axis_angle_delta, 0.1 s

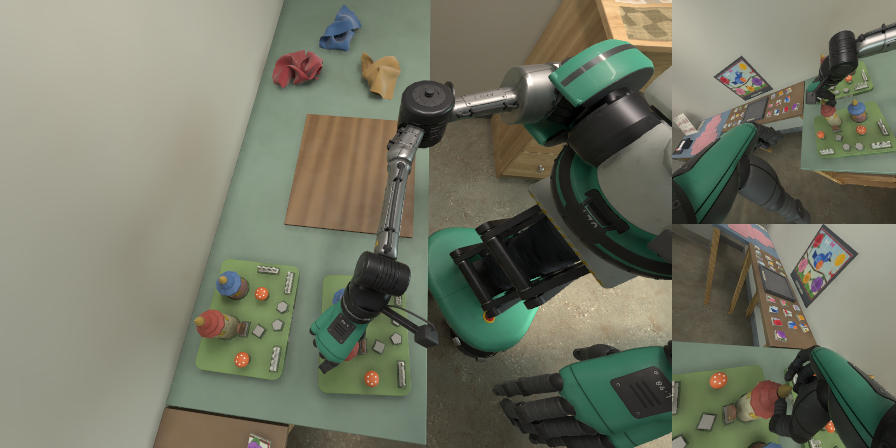R 657 17 170, 0 3 -100, 92 39 1, 14, tips 17 26 107, 18 68 108, 6 43 72, -10 41 63, -22 40 56. L 439 153 361, 0 0 -100, -100 0 0, 96, tips 15 12 123, 21 -106 124, 4 -106 125, -13 -107 122, -28 -104 102. Base. Camera 655 30 797, -12 -37 -92, -92 39 -3

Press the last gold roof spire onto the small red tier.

right position: -0.1 0.0 1.7; rotation: -0.01 0.04 -1.00 0.5; gripper: 2.0; thumb: -0.1 -0.5 0.0; index: -0.1 0.6 0.0; middle: 0.0 0.0 0.2; ring: 0.0 0.0 0.1; little: 0.1 0.0 0.4
left position: 0.0 0.0 0.0
base: 0.0 0.0 0.0
